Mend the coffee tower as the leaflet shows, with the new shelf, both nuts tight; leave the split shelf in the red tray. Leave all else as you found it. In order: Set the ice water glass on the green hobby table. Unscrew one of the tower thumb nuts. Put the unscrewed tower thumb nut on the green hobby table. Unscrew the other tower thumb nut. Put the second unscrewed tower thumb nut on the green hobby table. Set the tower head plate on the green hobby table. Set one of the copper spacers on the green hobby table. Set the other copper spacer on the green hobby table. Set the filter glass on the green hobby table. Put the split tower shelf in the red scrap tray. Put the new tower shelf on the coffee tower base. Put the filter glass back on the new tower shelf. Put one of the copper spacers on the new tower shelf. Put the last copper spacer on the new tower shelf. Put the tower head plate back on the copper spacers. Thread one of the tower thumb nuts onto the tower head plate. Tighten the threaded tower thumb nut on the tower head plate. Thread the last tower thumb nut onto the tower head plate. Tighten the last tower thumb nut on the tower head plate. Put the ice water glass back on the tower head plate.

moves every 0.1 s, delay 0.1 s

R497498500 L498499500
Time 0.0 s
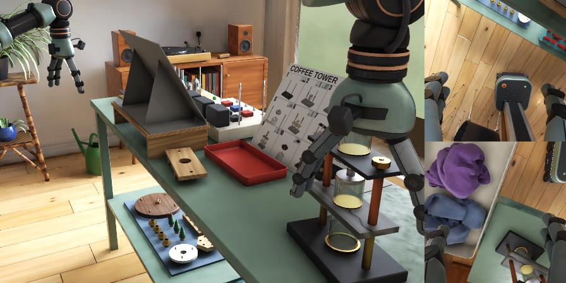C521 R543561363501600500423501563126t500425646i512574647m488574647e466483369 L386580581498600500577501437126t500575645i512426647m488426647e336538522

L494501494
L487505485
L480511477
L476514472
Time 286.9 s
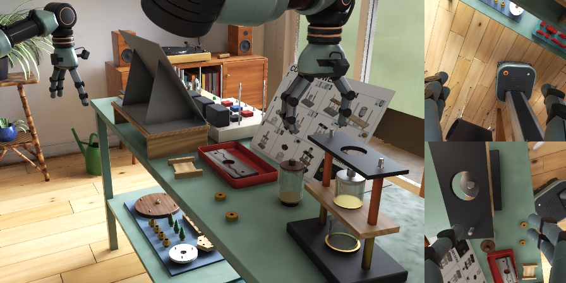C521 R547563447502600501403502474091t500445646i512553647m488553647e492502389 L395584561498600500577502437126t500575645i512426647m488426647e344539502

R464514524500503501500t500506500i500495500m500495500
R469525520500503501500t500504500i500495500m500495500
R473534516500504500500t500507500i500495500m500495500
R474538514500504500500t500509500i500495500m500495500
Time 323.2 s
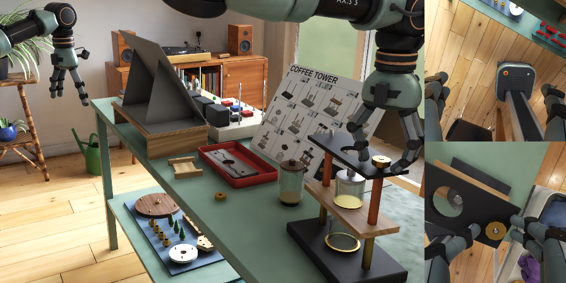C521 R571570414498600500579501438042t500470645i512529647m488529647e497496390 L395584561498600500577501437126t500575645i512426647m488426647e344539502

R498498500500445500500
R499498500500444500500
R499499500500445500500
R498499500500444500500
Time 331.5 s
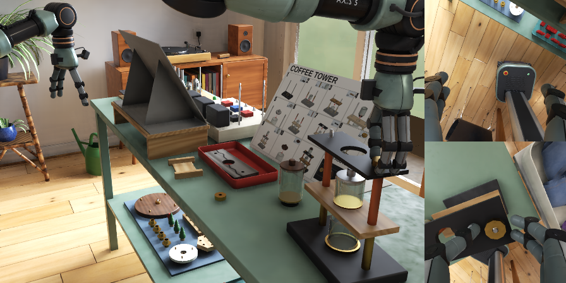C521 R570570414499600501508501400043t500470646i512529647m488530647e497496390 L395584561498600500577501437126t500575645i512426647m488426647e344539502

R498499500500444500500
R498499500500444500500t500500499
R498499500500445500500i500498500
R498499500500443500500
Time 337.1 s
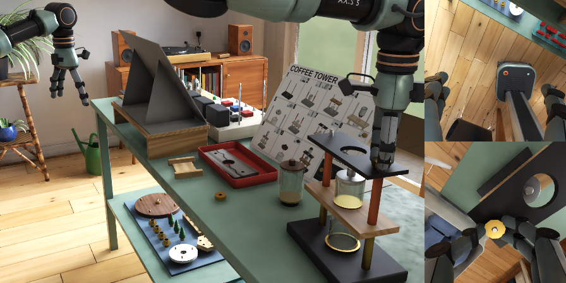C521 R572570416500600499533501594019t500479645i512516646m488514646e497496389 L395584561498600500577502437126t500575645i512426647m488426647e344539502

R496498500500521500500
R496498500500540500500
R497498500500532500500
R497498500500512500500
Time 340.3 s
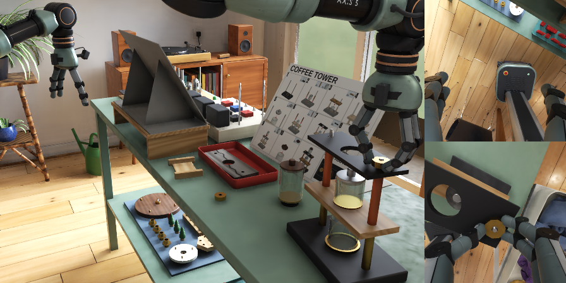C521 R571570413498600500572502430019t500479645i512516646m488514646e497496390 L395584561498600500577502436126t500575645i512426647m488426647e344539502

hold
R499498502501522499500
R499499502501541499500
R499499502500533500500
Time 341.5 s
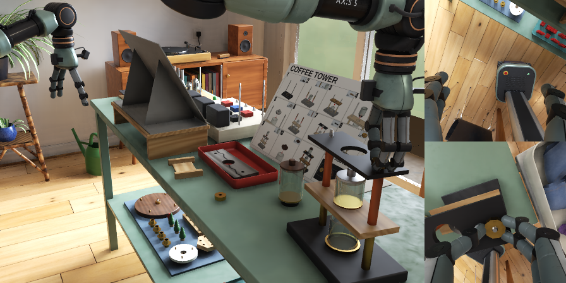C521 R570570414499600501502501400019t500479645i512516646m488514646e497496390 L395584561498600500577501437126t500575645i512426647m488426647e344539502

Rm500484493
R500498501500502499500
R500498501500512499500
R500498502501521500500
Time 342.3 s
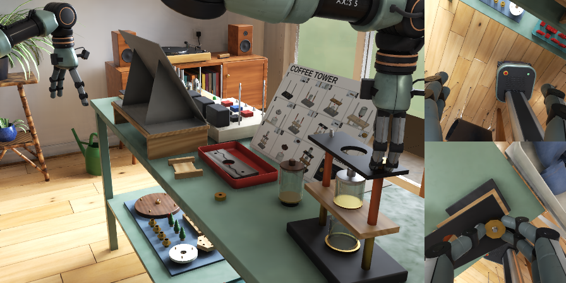C521 R570570414499600502478501402019t500479645i512516646m488515646e497496390 L395584561498600500577502436126t500575645i512426647m488426647e344539502

R500498501500511499500
R500498501500521499500
R500498501500517500500
hold
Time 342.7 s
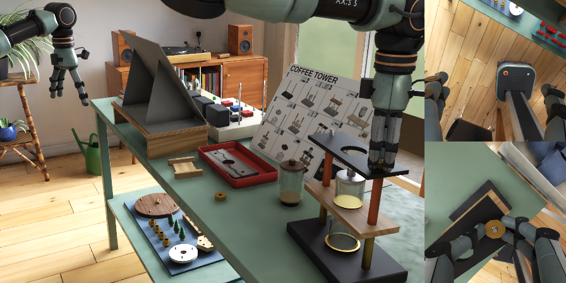C521 R569570415500600501461501408019t500479645i512516646m488515646e497496390 L395584561498600500577501437126t500575645i512426647m488426647e344539502

hold
R500498501500512499500
R500499501500522499500
R500499500500517499500
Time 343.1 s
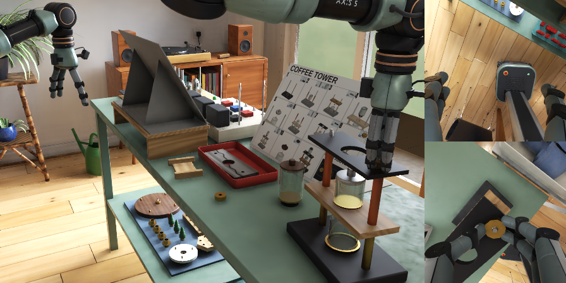C521 R569570415500600501449501414019t500479645i512516646m488515646e497497390 L395584561498600500577502437126t500575645i512426647m488426647e344539502

hold
hold
R500499501501512500500
R500499501501522500500
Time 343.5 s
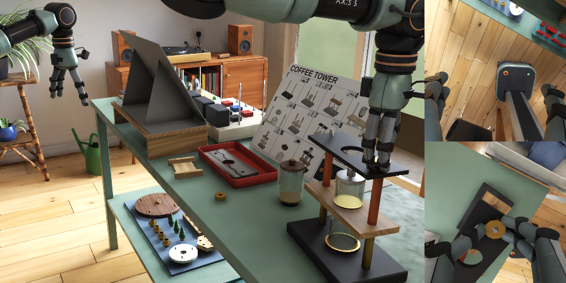C521 R569570415500600501440501420019t500479645i512516646m488515646e497497390 L395584561498600500577501437126t500575645i512426647m488426647e344539502

R500499501500517499500
hold
hold
hold
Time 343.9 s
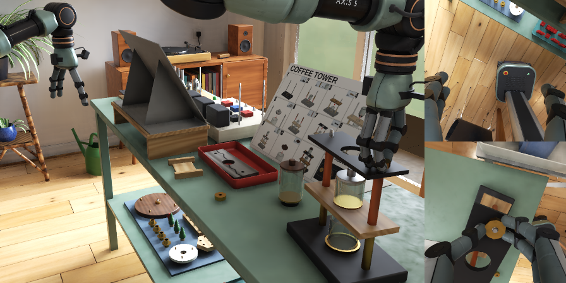C521 R570570415500600501426501433020t500479645i512516646m488516646e497497390 L395584561498600500577501436126t500575645i512426647m488426647e344539502

Rt500510497i500493498m500491497
Rt500499500i500499500m500499500
Rt500498500i500501500m500501500
Rt500497500i500503500m500502500
R499499501t500497500i500504500m500503500
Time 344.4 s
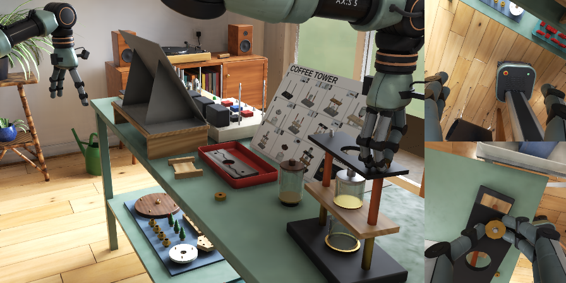C521 R570570415501600501426501433023t500478645i512518647m488517647e497497390 L395584561498600500577501436126t500575645i512426647m488426647e344539502

Rt500493500i500510500m500511500
Ri500512500m500513500
Ri500511499m500513499
Ri500509499m500510499
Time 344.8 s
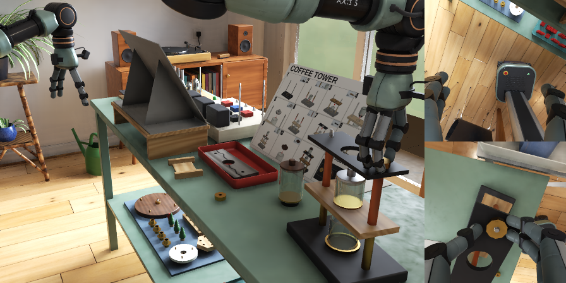C521 R570570416501600501426501433037t500472645i512526647m488525646e497497390 L395584561498600500577501437126t500575645i512426647m488426647e344539502

Ri500505500m500506500
R498499499500490500500t500501500i500500501m500501500
R498499499500470500500t500509498i500491499m500491499
R498499500500456500500t500520494i500483497m500482497
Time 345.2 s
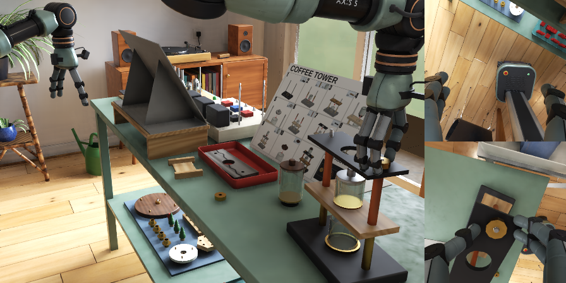C521 R570570415501600501429501429047t500470645i512533646m488534646e497496390 L395584561498600500577502437126t500575645i512426647m488426647e344539502

R498499500500451500500t500526490i500478494m500478495
R498499500500451500500t500491502i500504501m500503501
R497499499500451500500t500485504i500509503m500509503
R498498498500462500500t500483504i500511503m500511503
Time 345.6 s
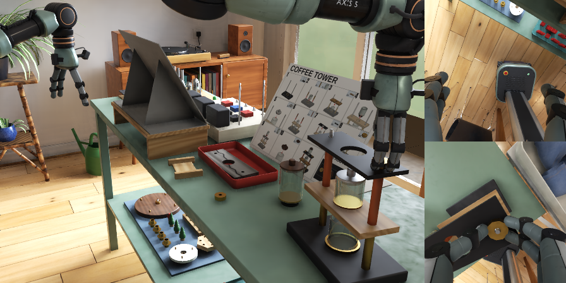C521 R570570415499600501489501401022t500482642i512521644m488520644e497497390 L395584561498600500577502437126t500575645i512426647m488426647e344539502

R498499499500480500500t500488502m500505501
Rt500493501i500501500m500501500
R498500501500499500500
Rt500504500i500494500m500495500
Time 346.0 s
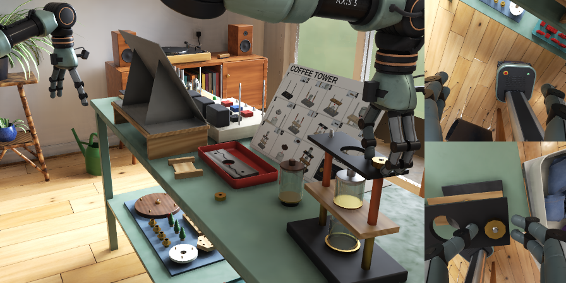C521 R570570414499600501524501403047t500466646i512531647m488530647e497496390 L395584561498600500577501436126t500575645i512426647m488426647e344539502

Rt500505500
Rt500506500i500495500m500495500
Rt500506500i500494500m500495500
Rt500506500i500494500m500495500
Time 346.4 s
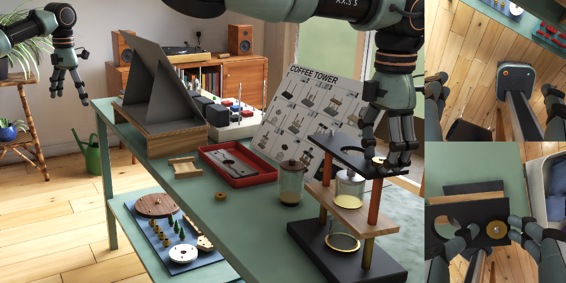C521 R570570414499600501525502403039t500469646i512525647m488525647e497496390 L395584561498600500577501437126t500575645i512426647m488426647e344539502

R499501499t500506499i500499499m500495500
Rt500506499i500500499m500495500
Rt500506499m500495500
Rt500505500m500500501
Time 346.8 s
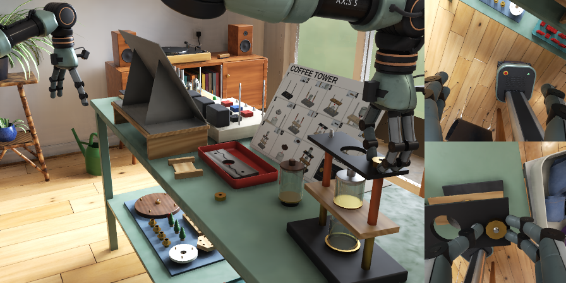C521 R570570414499600501525502403029t500475645i512523646m488520647e497497390 L395584561498600500577501437126t500575645i512426647m488426647e344539502

Rt500502500m500501500
Rt500510497i500492498m500491497
Rt500520491i500484495m500482493
Rt500527486i500479492m500476490
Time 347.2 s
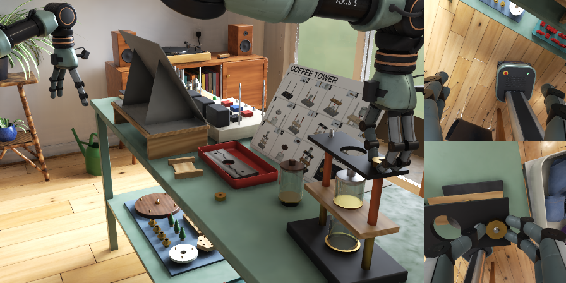C521 R570570414499600501525501403025t500479645i512522646m488520647e497497390 L395584561498600500577501436126t500575645i512426647m488426647e344539502

R498500499500507500500m500476490
R498499499500518500500t500526487i500482493m500476490
R498499499500520500500
R498499499500512500500
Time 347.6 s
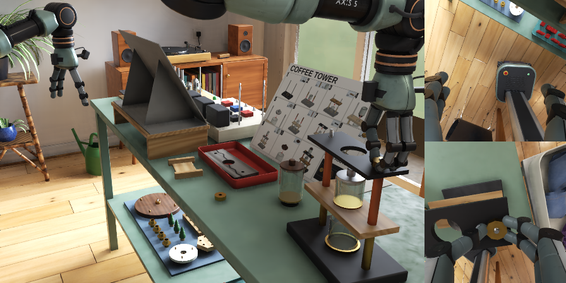C521 R570570414499600501514501401020t500481644i512518645m488518646e497497390 L395584561498600500577501437126t500575645i512426647m488426647e344539502

hold
hold
R497499499500512500500
R497499499500522500500
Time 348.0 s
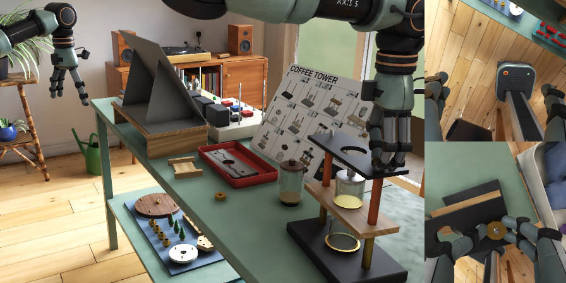C521 R570570414499600501503501400019t500482644i512517645m488518646e497497390 L395584561498600500577501437126t500575645i512426647m488426647e344539502

R497499499500518500500
hold
hold
hold
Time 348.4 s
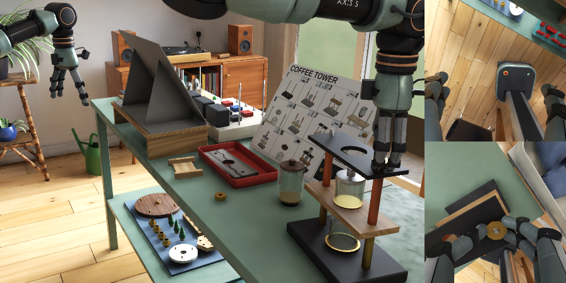C521 R570570415499600501483501401019t500481644i512517645m488517646e497497390 L395584561498600500577502437126t500575645i512426647m488426647e344539502

R497499500500515500500
R497499500500526500500
R496499500500520500500
R496499500500509500500
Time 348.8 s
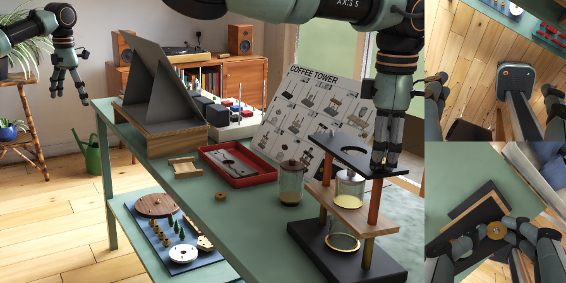C521 R570570415499600501466501406019t500481644i512517645m488518646e497497390 L395584561498600500577502436126t500575645i512426647m488426647e344539502

hold
Rm500478491
Rt500518492i500489496m500483494
Rt500506498i500496499m500494498
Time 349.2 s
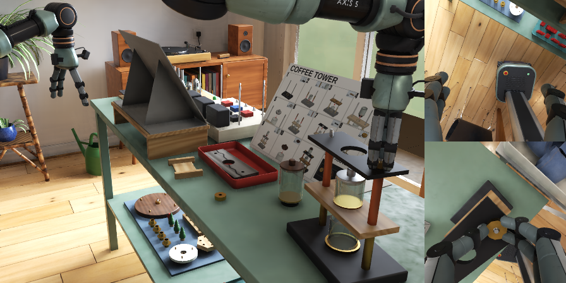C521 R570570415499600501459501409015t500483643i512515644m488515645e497497390 L395584561498600500577502436126t500575645i512426647m488426647e344539502

Rt500498500i500502500m500502500
Rt500497500i500503500m500504500
Rt500496500i500504500m500505500
Rt500496500i500505500m500505500
